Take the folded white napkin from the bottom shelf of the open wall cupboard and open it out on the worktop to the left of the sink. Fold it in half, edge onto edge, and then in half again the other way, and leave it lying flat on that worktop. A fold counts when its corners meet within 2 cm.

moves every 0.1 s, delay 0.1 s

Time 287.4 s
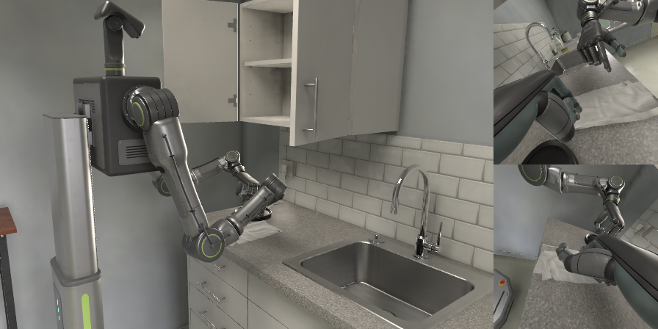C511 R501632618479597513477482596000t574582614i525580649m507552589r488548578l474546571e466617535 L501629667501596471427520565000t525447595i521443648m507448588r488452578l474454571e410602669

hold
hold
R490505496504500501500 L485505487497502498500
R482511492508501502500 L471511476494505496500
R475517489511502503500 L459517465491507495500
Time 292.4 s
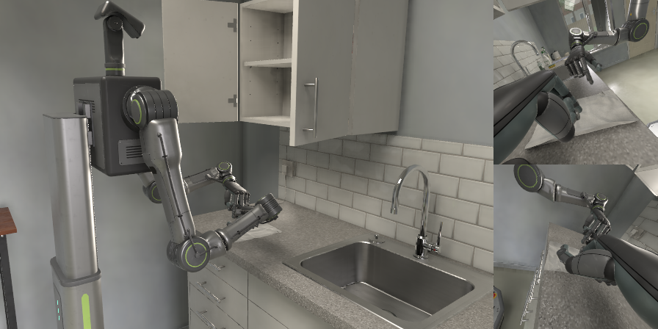C511 R497639614476594525479469593000t570582615i525580649m507552589r488548578l474546571e456619524 L489634656498591458439533572000t525447595i521443648m507448588r488452578l474454571e401609663

R508492502 Li499500500
R500497500499500499500 Li500499500
R498498500t502500500
L498499500
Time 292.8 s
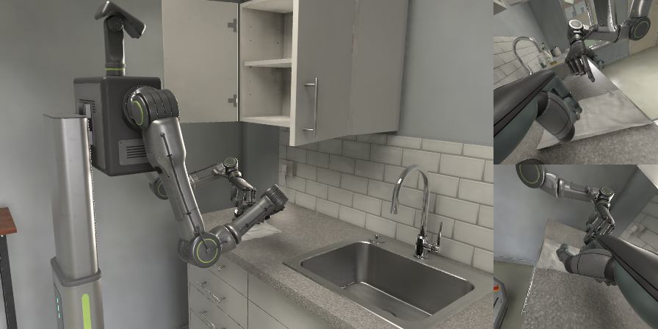C511 R501636614477595521478474594000t572582614i525580649m507552589r488548578l474546571e463617527 L493631658497592460438530573000t525447595i521445648m507448588r488452578l474454571e407605666

Rt502500499
Li499498501
R500500500t501500500 L499500501
R499500501 L499500501
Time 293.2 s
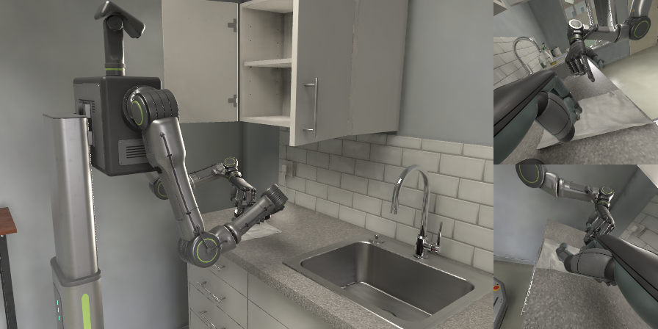C511 R501636614477595521478474594000t574582614i525580649m507552589r488548578l474546571e463617527 L493631658498592460438530573000t525448595i521445647m507448588r488452578l474454571e407605666

hold
R499500501
hold
hold
hold
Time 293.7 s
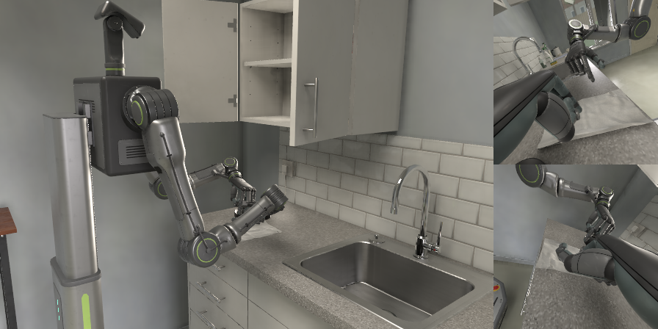C511 R501637615477595521478474594000t575582614i525580649m507552589r488548578l474546571e463617527 L493632658498592460438530573000t525447595i520443648m507448588r488452578l474454571e407605666

R485506498506504501500 L505509488497502497500
R471514497511508501500 L511519476493504495500
R459521495516512501500 L515527465490506493500
R457523494517513501500 L516528462489506493500
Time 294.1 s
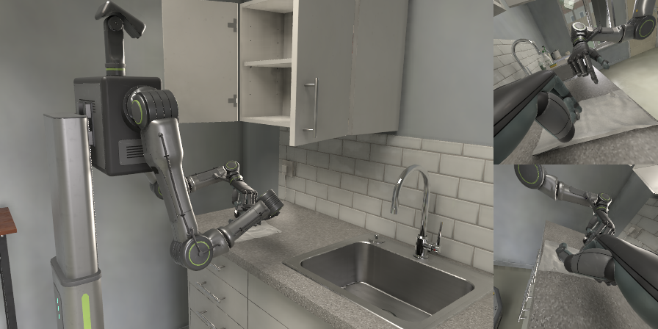C511 R498638615477594526482470593000t575582614i525580649m507552589r488548578l474546571e458619525 L495634655499591458440533573000t525447595i520443648m507448588r488452578l474454571e408605665

R464524495515511501500 L513528469491505494500
R473524497511508501500 L510527478493503495500
R485523500 L505524489496502497500
R493521501503502500500 L502521495
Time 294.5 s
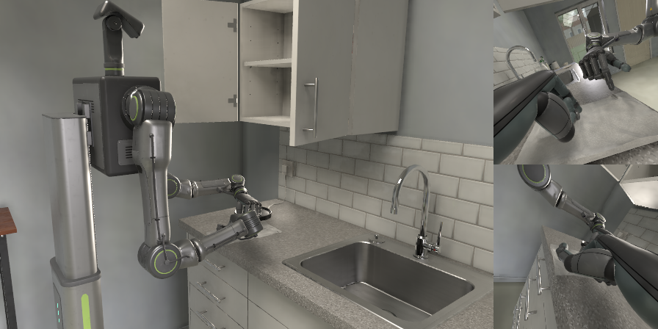C511 R485647614481587545494453588000t575582614i525580649m507552589r488548578l474546571e435621519 L500644644502585447448546572000t525447595i520443648m507448588r488452578l474454571e413603661

R497517500 L500517498
R498512499 L499512499
R498507499
hold
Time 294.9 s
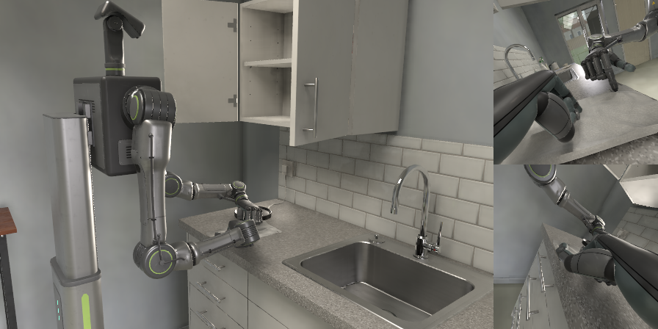C511 R484652614481586547495451587000t575582614i525580649m507552589r488548578l474546571e432621519 L501650643502584446449547572000t525447595i521444648m507448588r488452578l474454571e415602662

R499502500 L498503500
hold
Li500499500
hold
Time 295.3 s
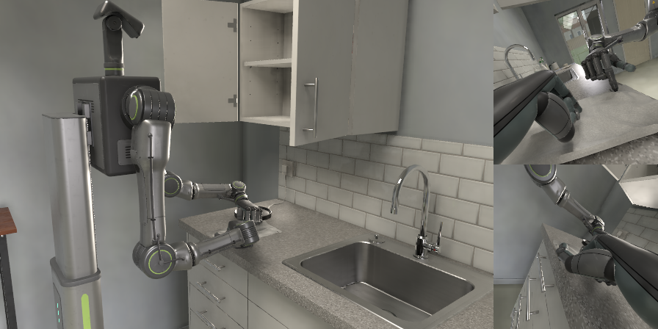C511 R484652614481586548495451587000t575582614i525581650m507552589r488548578l474546571e432621519 L501650643503584446449547572000t525447595i520443648m507448588r488452578l474454571e415602662

Rt499500501
R499502499t499499501
R496501497 Li500501500
R494501495t499499501
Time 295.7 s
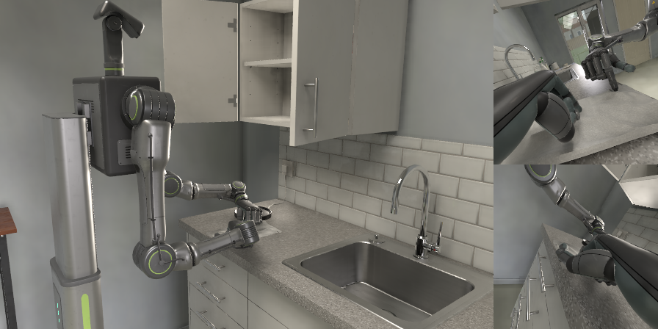C511 R484652614481586548495451587000t574582615i525581650m507552589r488548578l474546571e432621519 L501650643503584446449547572000t525447595i521442648m507448588r488452578l474454571e415602662

R491501493t499499500
R489501491t500500499
R488501490
R490501491t499501500 Li500501499
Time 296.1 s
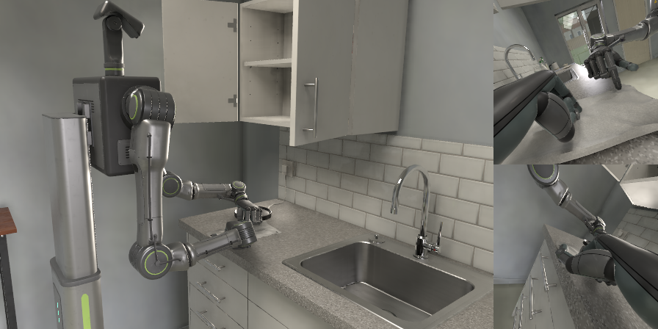C511 R482652613482586547495451587000t573581615i525582650m507552589r488548578l474546571e429621517 L501650643503584446449547572000t525447595i521443648m507448588r488452578l474454571e415602662

R493501494
R496501497
Rt498500500 Li500503499
hold
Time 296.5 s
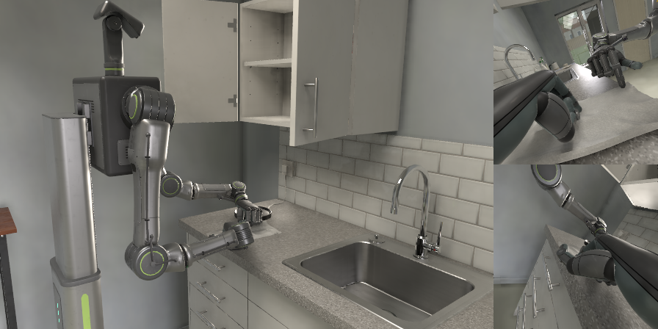C511 R480652610482586547495451587000t572582615i525583650m507552589r488548578l474546571e427621516 L501650643502584446449547572000t525447595i520442648m507448588r488452578l474454571e415602662

Li501505498
Li501506498
R499500499 Li501507497
R499493499 Li501508497
R502486500499499499500t501500500 Li501508497
R517478501497497498500 Li501508497
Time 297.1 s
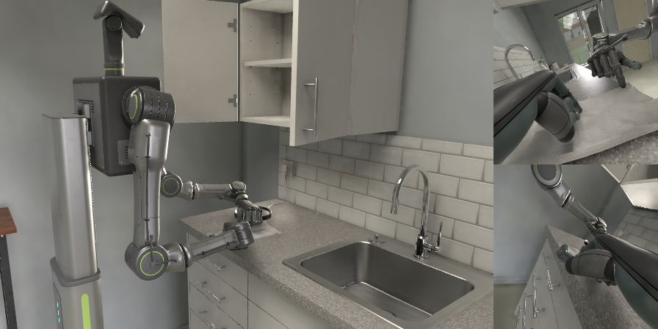C511 R480652610481586547495451587000t570582615i525582650m507552589r488548578l474546571e427621516 L501650642503584446449547571000t525447595i521445647m507448588r488452578l474454571e415602662

R534474502494495497500 Li502510496
R551473502491494496500t501501499
R560474502489493496500
R564475502489493495500t501501499 Li501505498
